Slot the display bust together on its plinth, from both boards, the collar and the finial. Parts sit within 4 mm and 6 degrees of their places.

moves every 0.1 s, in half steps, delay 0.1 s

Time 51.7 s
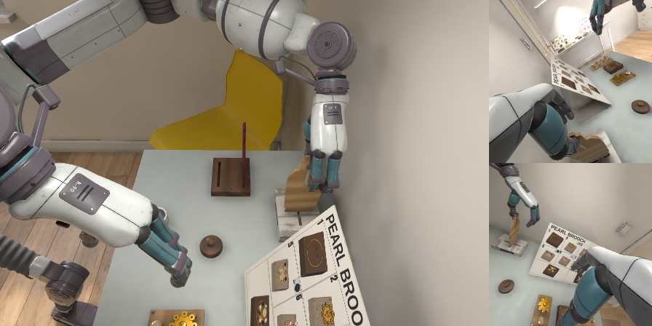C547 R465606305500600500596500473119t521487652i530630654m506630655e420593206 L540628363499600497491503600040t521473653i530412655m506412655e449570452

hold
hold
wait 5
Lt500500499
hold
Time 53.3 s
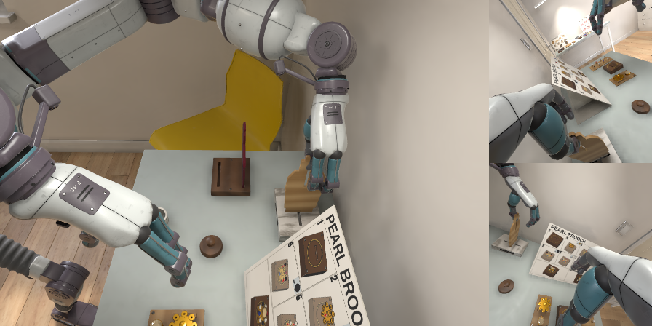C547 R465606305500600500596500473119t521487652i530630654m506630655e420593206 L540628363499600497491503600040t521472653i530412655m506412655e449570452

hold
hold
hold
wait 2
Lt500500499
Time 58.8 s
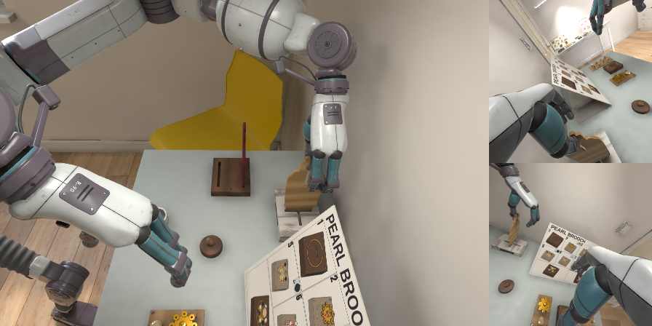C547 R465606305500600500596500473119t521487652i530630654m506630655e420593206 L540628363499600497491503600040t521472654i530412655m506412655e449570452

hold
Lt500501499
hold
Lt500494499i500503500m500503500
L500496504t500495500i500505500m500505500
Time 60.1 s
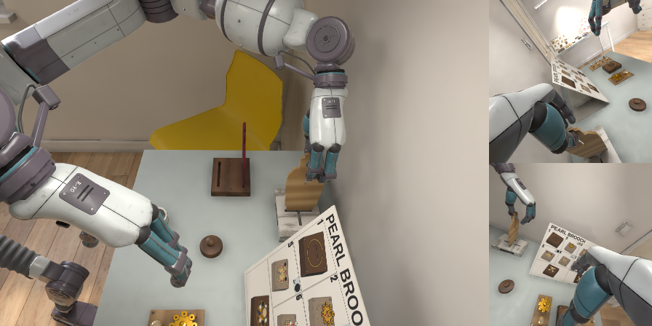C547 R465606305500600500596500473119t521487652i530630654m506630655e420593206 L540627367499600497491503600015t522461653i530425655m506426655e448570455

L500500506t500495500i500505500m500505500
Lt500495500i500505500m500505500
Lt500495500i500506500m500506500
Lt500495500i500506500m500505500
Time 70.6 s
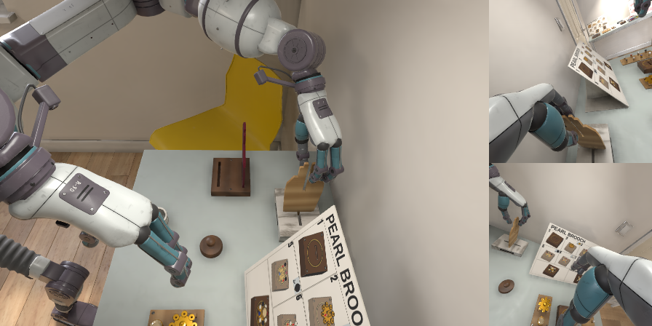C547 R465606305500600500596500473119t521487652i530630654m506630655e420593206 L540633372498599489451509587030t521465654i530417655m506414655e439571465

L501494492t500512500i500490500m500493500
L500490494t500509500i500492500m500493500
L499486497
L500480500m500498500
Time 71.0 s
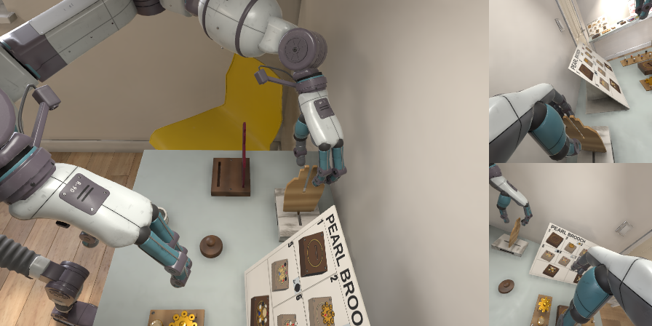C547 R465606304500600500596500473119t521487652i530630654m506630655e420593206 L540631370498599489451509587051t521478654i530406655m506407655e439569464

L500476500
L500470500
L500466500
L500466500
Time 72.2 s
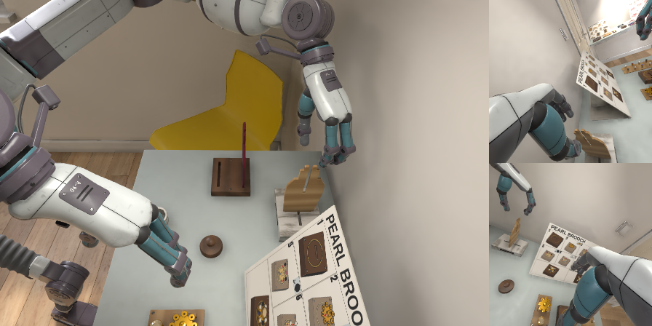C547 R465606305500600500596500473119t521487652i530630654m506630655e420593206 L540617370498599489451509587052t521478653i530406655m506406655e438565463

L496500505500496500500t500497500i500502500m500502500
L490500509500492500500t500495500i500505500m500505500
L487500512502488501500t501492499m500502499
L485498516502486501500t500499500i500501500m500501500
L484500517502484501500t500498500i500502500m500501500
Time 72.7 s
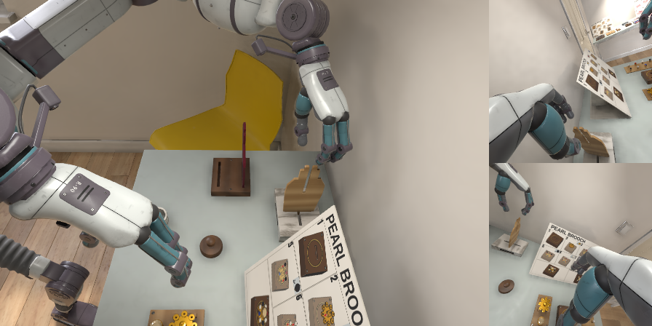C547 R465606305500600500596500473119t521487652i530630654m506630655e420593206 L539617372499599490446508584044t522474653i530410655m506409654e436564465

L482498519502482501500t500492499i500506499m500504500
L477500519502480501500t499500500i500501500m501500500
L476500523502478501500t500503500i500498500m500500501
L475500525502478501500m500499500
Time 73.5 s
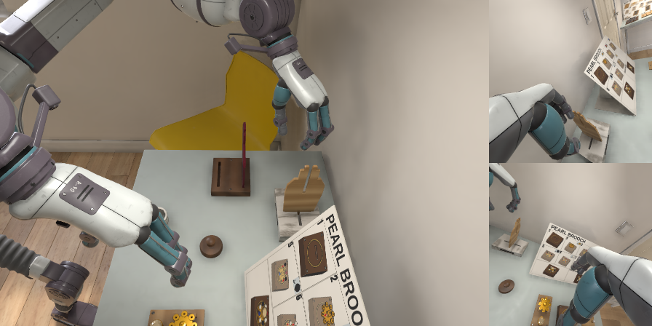C547 R465606304500600500596500473119t521487652i530630654m506630655e420593206 L530617382500600492423505564043t521473653i530411654m506410654e422561475

L469498531504472501500
L469500531504470501500
L468500532504468501500
L467500534504468501500
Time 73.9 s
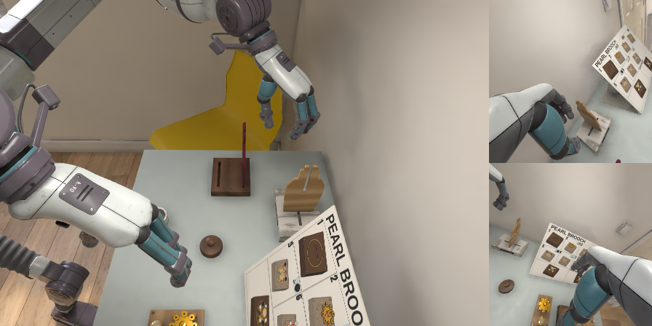C547 R465606305500600500596500473119t521487652i530630654m506630655e420593206 L523616388501600494411503546043t522474653i530411654m506410654e414561480

L465498534506468502500
L465498534506468502500
L465500534506468502500
L466500536506468502500
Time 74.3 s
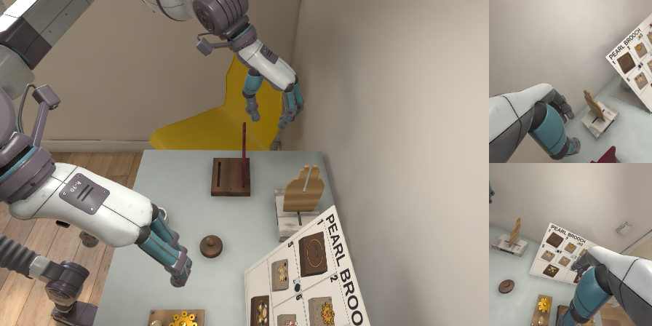C547 R465606305500600500596500473119t521487652i530630654m506630655e420593206 L516616396501600497403502524043t522474653i530411654m506410654e407562485

L466498536506470502500
L466500536503474503500
L467502534503482503500
L470512533503490503500
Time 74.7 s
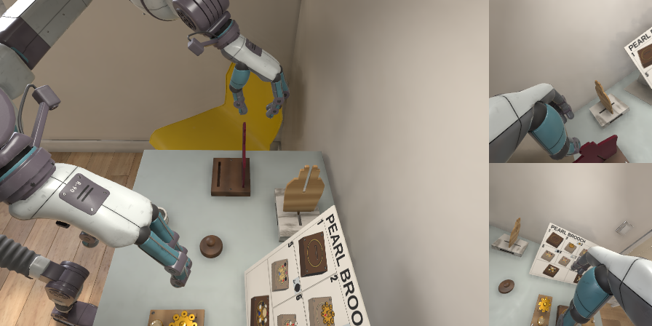C547 R465606304500600500596500473119t521487652i530630654m506630655e420593206 L508616404501600499400501500043t522474653i530411654m506410654e401568490

L472520528
L479532520
L489540511
L496544505
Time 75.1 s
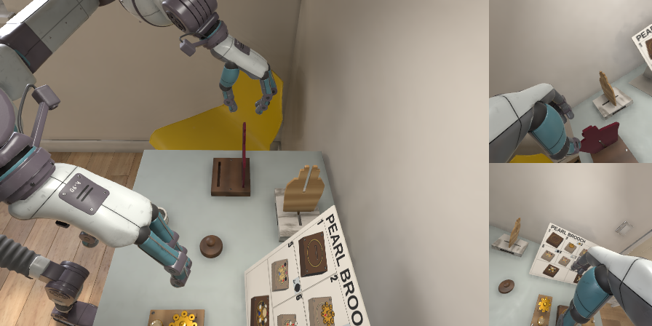C547 R465606305500600500596500473119t521487652i530630654m506630655e420593206 L503620409500600499400500497043t522474653i530411654m506410654e398578494

L499542502
L500540500
L500538500
L498536499
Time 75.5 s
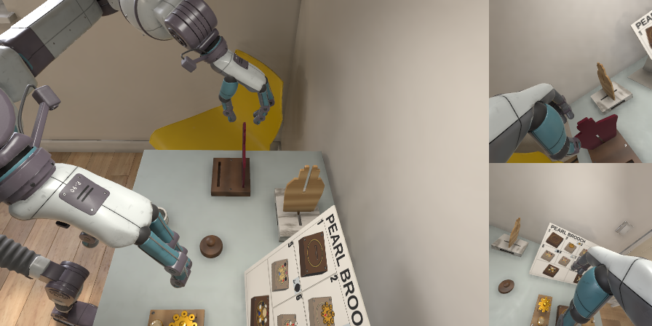C547 R465606304500600500596500473119t521487652i530630654m506630655e420593206 L503629410499600500400499498043t522474653i530411654m506410654e398585495

L500534500
L500532500
L500528500
L500524500
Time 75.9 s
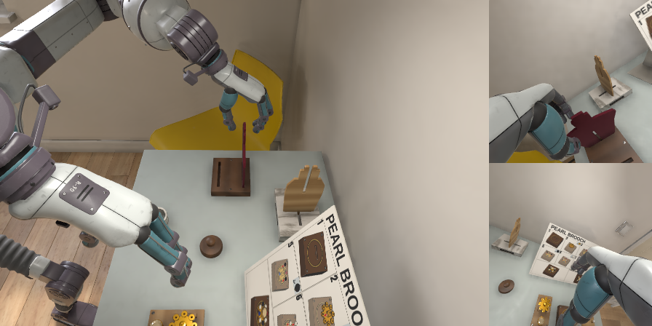C547 R465606304500600500596500473119t521487652i530630654m506630655e420593206 L503637410499600500400499498043t522474653i530411654m506410654e399590495

L500522500
L500520500
L500516500
L500510500
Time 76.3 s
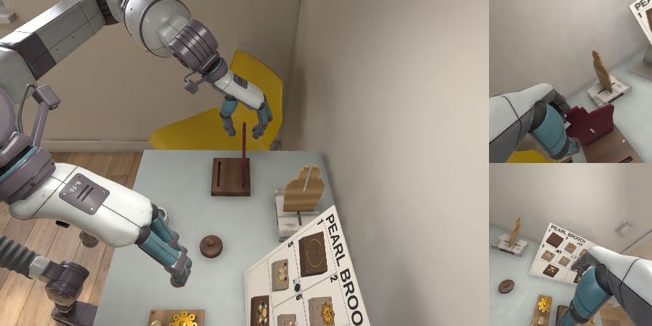C547 R465606305500600500596500473119t521487652i530630654m506630655e420593206 L503641410499600500400499498043t522474653i530411654m506410654e399592496

hold
hold
hold
Lt500496500i500503500m500503500
Lt500495500i500504500m500505500
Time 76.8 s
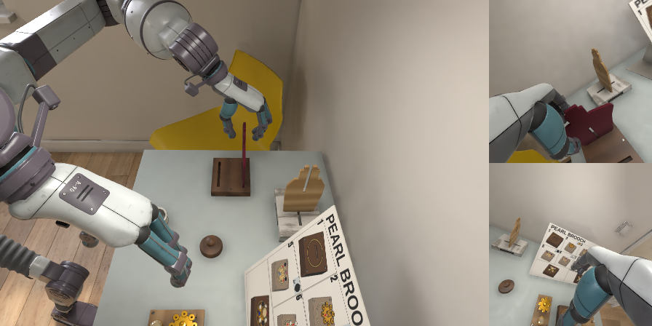C547 R465606304500600500596500473119t521487652i530630654m506630655e420593206 L503642410499600500400499498043t522473653i530411654m506410654e399593496

Lt500495500i500504500
Lt500496500i500504500m500505500
Lt500496500i500504500m500505500
Li500504500m500505500
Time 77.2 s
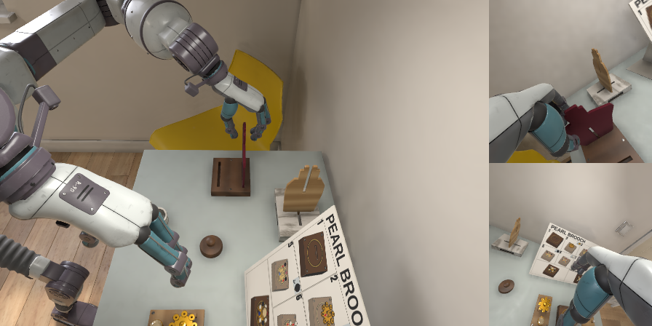C547 R465606305500600500596500473119t521487652i530630654m506630655e420593206 L503642410499600500400499498031t522468653i530416654m506417654e399593496

Lt500496500i500504500m500505500
Li500504500m500505500
Lt499496500i500504500m500505500
Lt499496500i500504500m500505500
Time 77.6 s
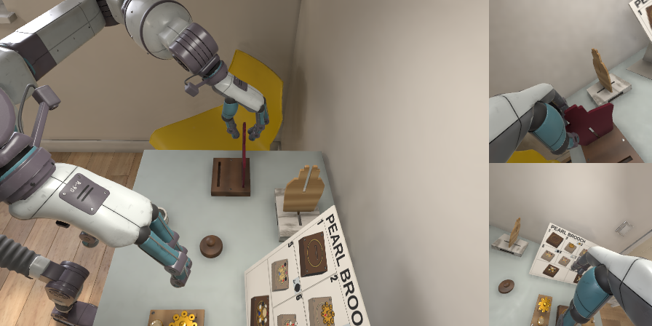C547 R465606305500600500596500473119t521487652i530630654m506630655e420593206 L503642410499600500400499498020t522463653i530422654m506424654e399593496

Lt500496500i500505500m500505500
Lt500496500i500505500m500505500
Lt500496500i500505500m500505500
Lt500496500i500505500m500505500
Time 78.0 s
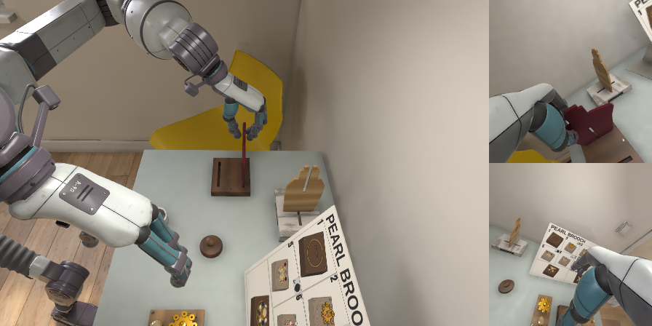C547 R465606305500600500596500473119t521487652i530630654m506630655e420593206 L503642410499600500400499498009t521458653i530428655m506430654e399593496

Lt500496500i500505500m500505500
Lt500498500i500505500m500501500
Lt500499500m500501500
Lt501489497i500505498m500504498
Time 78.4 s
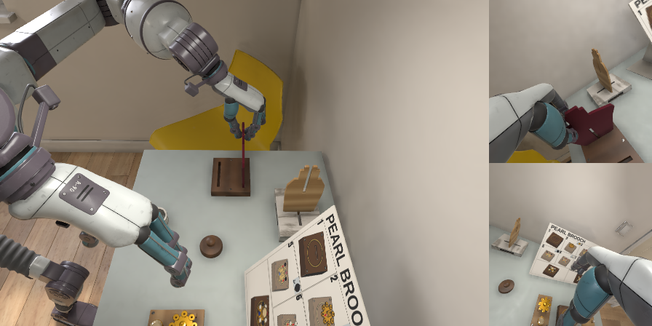C547 R465606304500600500596500473119t521487652i530630654m506630655e420593206 L503642410499600500400499498004t521457654i530433655m506432655e399592496

Lt502479492i499511494m500508496
Lt503471488i499516492m501510494
Lt503473489m501510495
L500496500
L500492500
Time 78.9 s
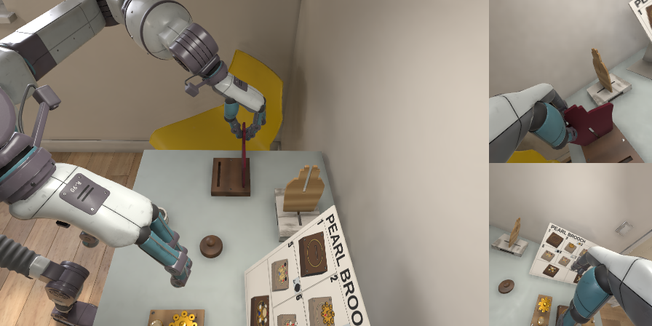C547 R465606305500600500596500473119t521487652i530630654m506630655e420593206 L503642410499600500400499498000t521454653i529433654m506433654e399593496

L500488500
L498486499
L498482499
L500480500
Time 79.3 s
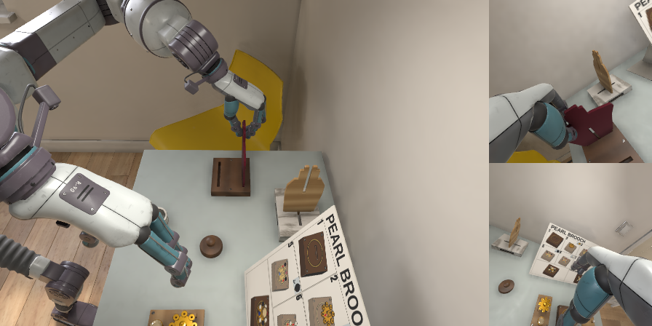C547 R465606305500600500596500473119t521487652i530630654m506630655e420593206 L503640410500600500400500498000t521454653i529433654m506433654e399592496

L500478500
L500476500
L500474500
L500474500
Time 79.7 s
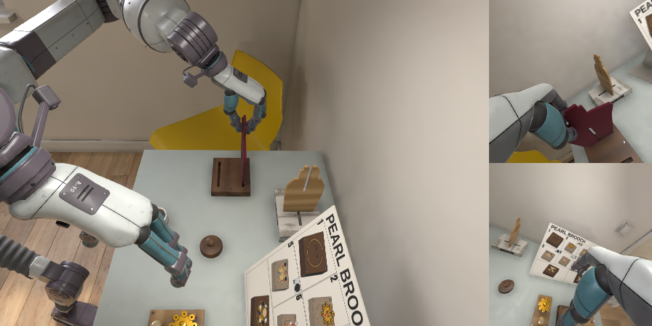C547 R465606305500600500596500473119t521487652i530630654m506630655e420593206 L503636410499600500400499498000t522454653i529433654m506433654e399589495

L500476500
L500478500
L500480500
L500482500
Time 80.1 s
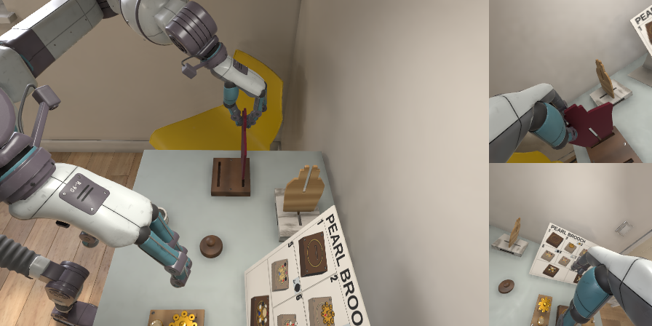C547 R465606305500600500596500473119t521487652i530630654m506630655e420593206 L503630410499600500400499498000t522454653i529433654m506433654e398585495

L500484500
L500486500
hold
L500496500
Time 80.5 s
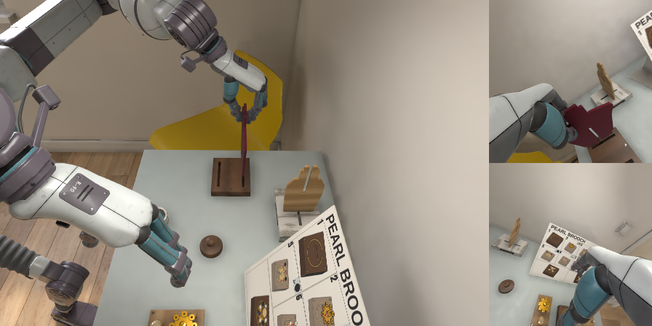C547 R465606304500600500596500473119t521487652i530630654m506630655e420593206 L503627410499600500400499498000t522454653i529433654m506433654e398583495

hold
hold
L501494496
L505490493
L506484490
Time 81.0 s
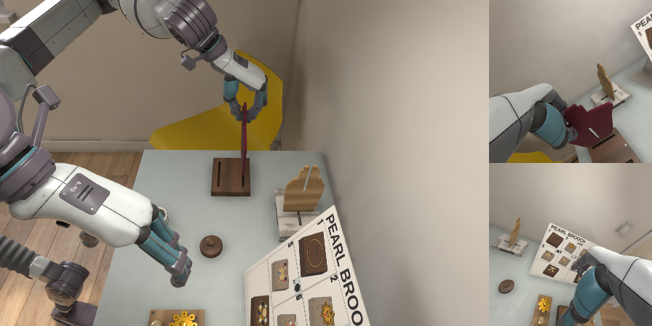C547 R465606305500600500596500473119t521487652i530630654m506630655e420593206 L503627410499600500400499498000t522454653i529433654m506433654e398582494

L507482488
L510480487
L511478487499500497500
L512474485
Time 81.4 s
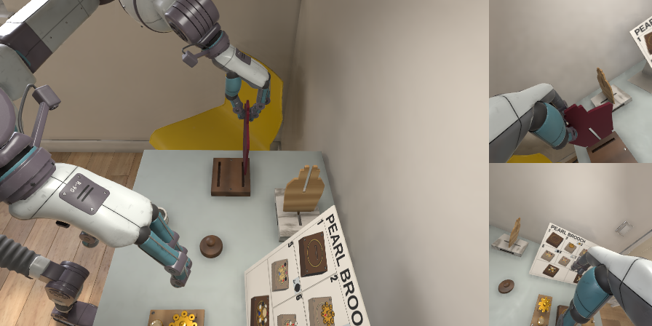C547 R465606304500600500596500473119t521487652i530630654m506630655e420593206 L504623407499600500400499498000t522454653i529433654m506433654e400574492

L511470483
L512468481
L514468480
L517468479
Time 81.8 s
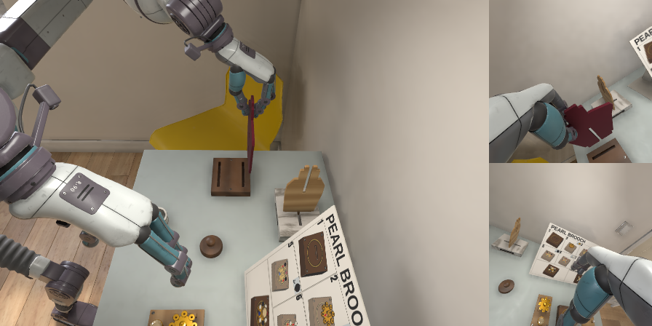C547 R465606305500600500596500473119t521487652i530630654m506630655e420593206 L507616403500600500400500498000t522454653i529433654m506433654e402563487

L517466479500502500500
L515464478
L515464478
L518462477
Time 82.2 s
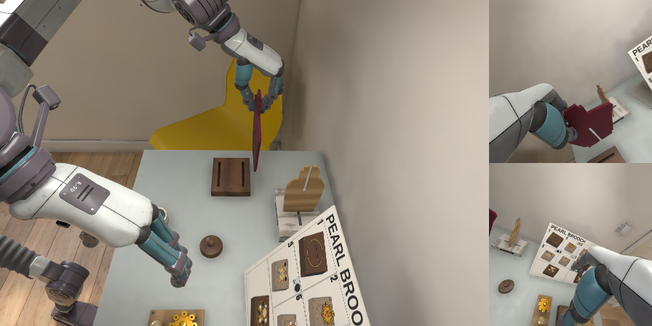C547 R465606305500600500596500473119t521487652i530630654m506630655e420593206 L510610399500600500400500498000t522454653i529433654m506433654e404556483

L518462477
L518460477498500499500
L518460477
L517460474
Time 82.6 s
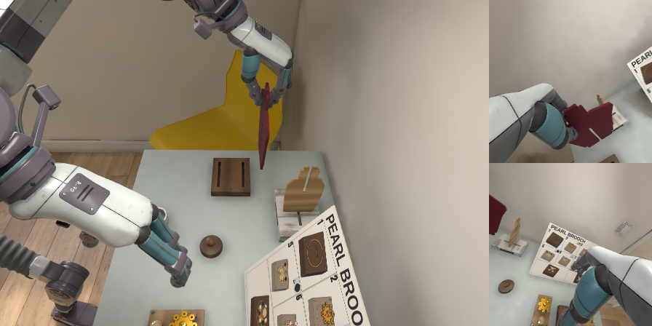C547 R465606304500600500596500473119t521487652i530630654m506630655e420593206 L514602394500600500400500499000t522454653i529433654m506433654e406548478

L519462475
L519462475
L520464476499500497500t502474490m500511495
L523468475
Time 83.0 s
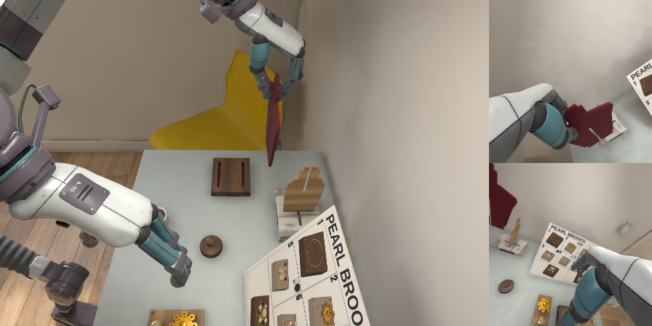C547 R465606304500600500596500473119t521487652i530630654m506630655e420593206 L518593388500600500400500498000t522454653i529433654m506433654e410539470

L527470476501502498500
L530478478
L535484477
L536490480
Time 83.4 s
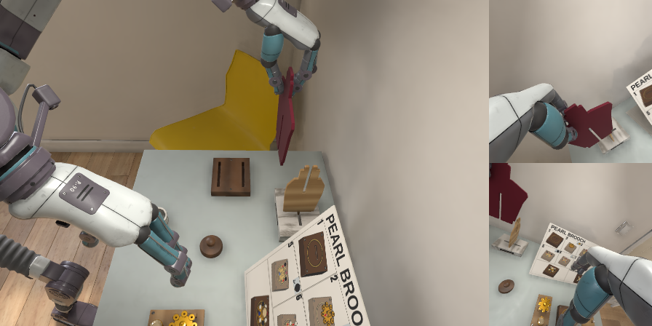C547 R465606305500600500596500473119t521487652i530630654m506630655e420593206 L523588384501600500400501499000t521454653i529433654m505434654e413535465

L533496481
L533498483
L532500485
L531502487
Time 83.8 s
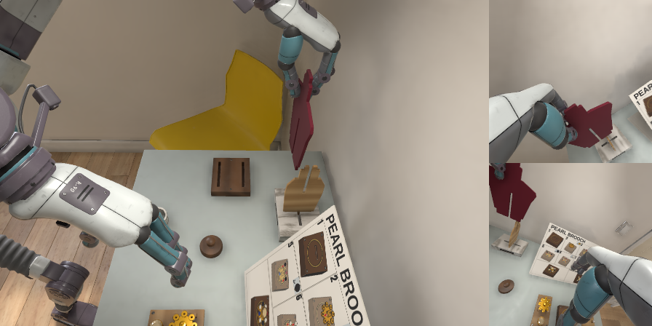C547 R465606305500600500596500473119t521487652i530630654m506630655e420593206 L532587379501600500400501499000t521454653i529433654m505434654e419532457

L529506488
L525504491
L521504491
L516500491499500497500
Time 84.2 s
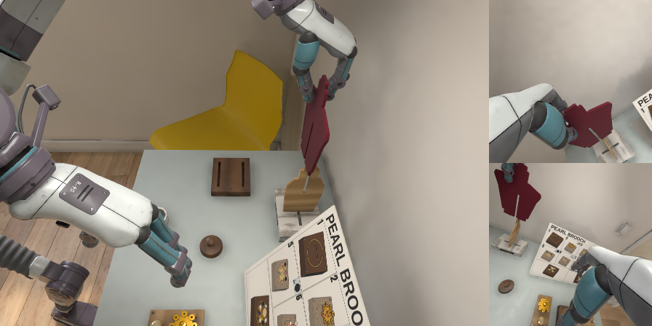C547 R465606304500600500596500473119t521487652i530630654m506630655e420593206 L537588377501600500400501499000t521454653i529433654m505434654e422532454

L514502493
hold
hold
hold
